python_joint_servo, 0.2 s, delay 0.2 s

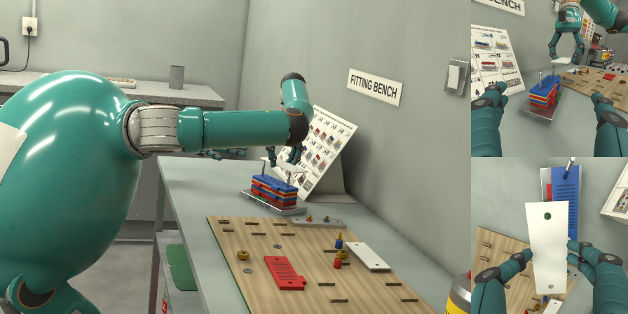R joints 108 57 -57 76 89 -105 55, 604 -208 162, -1 0 -100, 98 -20 -1, 51, tips 0 -35 145, 12 34 147, -12 34 147. L joints 92 59 -77 80 9 39 157, 621 19 129, 18 -98 -9, -98 -18 0, 126, tips 0 75 145, 12 -74 147, -12 -74 147. Torso joints 368. Base. Camera -782 -1230 583, 73 64 -24, 67 -73 11
right.servo_j([1.891, 0.998, -0.996, 1.334, 1.548, -1.828, 0.961])
right.gripper.move(0.051)
right.move_thumb(0.000, -0.035, 0.145)
right.move_index(0.012, 0.034, 0.147)
right.move_middle(-0.012, 0.034, 0.147)
left.servo_j([1.608, 1.033, -1.349, 1.396, 0.156, 0.675, 2.743])
left.gripper.move(0.126)
left.move_thumb(0.000, 0.075, 0.145)
left.move_index(0.012, -0.074, 0.147)
left.move_middle(-0.012, -0.074, 0.147)
torso.move(0.368)
base.move(0.000, 0.000, 0.000)

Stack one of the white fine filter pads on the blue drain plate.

right.servo_j([1.974, 0.814, -1.031, 1.082, 1.485, -1.821, 0.881])
right.gripper.move(0.037)
right.move_thumb(0.000, -0.025, 0.144)
right.move_index(0.012, 0.025, 0.146)
right.move_middle(-0.012, 0.025, 0.146)
